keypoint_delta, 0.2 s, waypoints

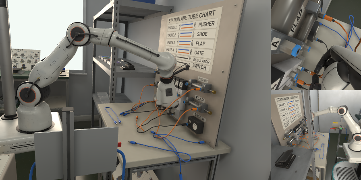R 208 327 1020, 2 60 80, 21 78 -59, 0, tips 25 53 154, 26 78 157, 10 64 88, -15 61 79, -31 60 72. Base. Camera 1311, 2 24 97, 100 -8 0

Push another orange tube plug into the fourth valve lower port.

R502504501503500499503500498t501513494i503486493r500501500l501499501 B500500500
